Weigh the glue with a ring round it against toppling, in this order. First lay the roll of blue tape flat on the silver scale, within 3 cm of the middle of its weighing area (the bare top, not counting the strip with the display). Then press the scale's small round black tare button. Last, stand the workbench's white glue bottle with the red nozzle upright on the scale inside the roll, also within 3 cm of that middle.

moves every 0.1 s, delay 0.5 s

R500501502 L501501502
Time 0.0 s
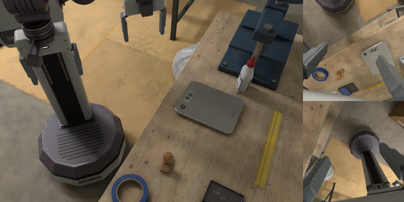C554 R439634372500600501405501470104e380563387 L493642422500600500595500530104e501562486

hold
L502501502499500501500
L503501501498500503500
R501500502 L505501500496500505500
L507503500495500506500e508509503
L508504499493500507500e509512505
L509505498492500509500e513517507
L510506496490501511500e516522508
L511509494489502512500e518527508
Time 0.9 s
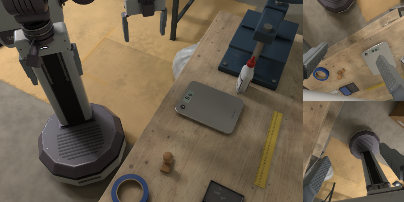C554 R438634372500600501405501470104e380563387 L494642421495600497595505530104e503565488

L512511492488503512500e520533507
L511514490487504513500e520537505
L509517487486505514500
L507520483485506514500
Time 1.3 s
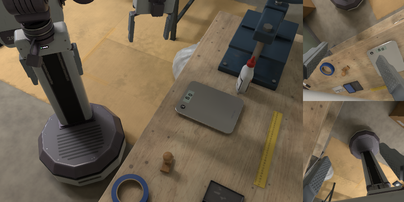C554 R439634372500600501405501470104e380563387 L497644419482597486594521528104e508574495

L503523479484507513500
L498527475483508513500e520554486
L493529469483510513500e520558474
L486530463483512511500e519560462
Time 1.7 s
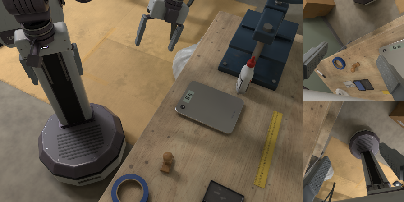C554 R439634372500600501405501470104e380563387 L501650414462587470588544515104e517591500

L479530458483513509500e516561455
L471528454483515507500e511556445
L463526451484516505500e506548436
L455523448484518503500e500537428
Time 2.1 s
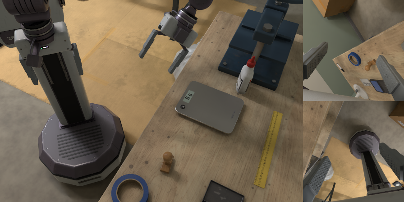C554 R439634372500600501405501470104e380563387 L501660402441568456578562491104e525613497

L451521450484519500500e495526424
L447517452484520496500e489516421
L445515455484520493500e484505420
L445513458484521490500e477494420
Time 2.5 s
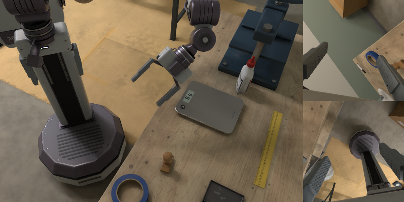C554 R439634372500600501405500470104e380563387 L490672381424549457565564459104e529634477

L448511461484521487500e472484421
L452509465484521485500e467475426
L460508469483521482500e463468433
L470506472484520480500e458464440
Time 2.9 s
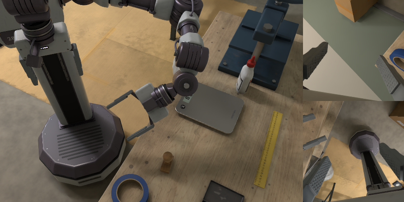C554 R439634371500600501405500470104e380563387 L467680359415544471549549428104e526641446

L481506475486518478500e456462447
L496507481491514477500e456461457
L513508488497509476500e457463465
L527507493502503475500e458466471
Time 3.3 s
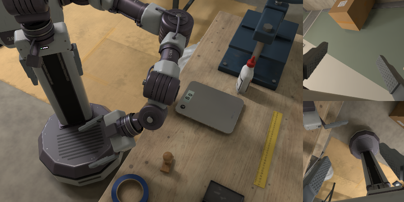C554 R439634371500600501405501470104e380563387 L447685343419557487529520406104e514631418

L537503497504498475500e461469477
L541498500505495477500e465474482
L542493502504494478500
L541488503504493480500
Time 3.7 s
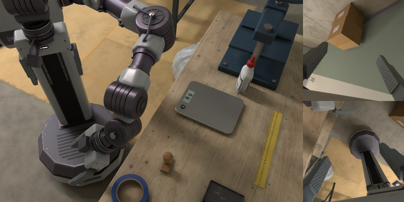C554 R438634372500600501405501470104e380563387 L444688334439579495510501400104e499615402

L538486504504492482500
L532485504503492485500
L527486505502493487500
L521489506501494490500
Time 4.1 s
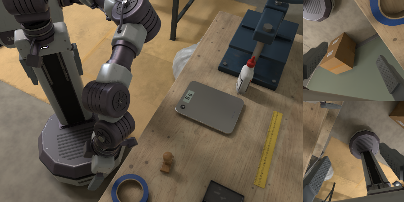C554 R439634372500600501405500470104e380563387 L461687332470595498515503401104e488602397

L515492506501496493500
L509496506501497496500
L504499505
L501501504
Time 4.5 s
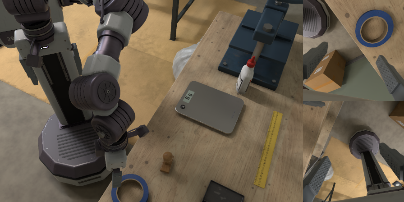C554 R439634372500600501405501470104e380563387 L475680332493600500526502403104e481594396

hold
hold
L500505504500500500495
L500508504500500500481
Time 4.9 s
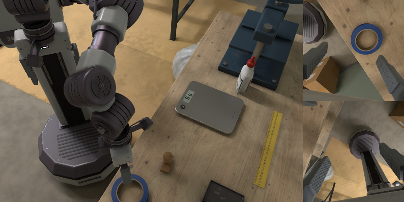C554 R439634372500600501405501470104e380563387 L480677332500600501530501405104e479592396

L501512504
L501516504500500500466
L500522504
L499526504500500500468
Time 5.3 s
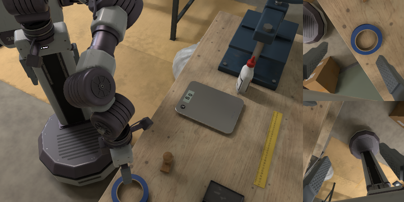C554 R439634372500600501405501470104e380563387 L480678332500600501530501405103e479593395

L500528504
L501528504
L501527504
L501526504
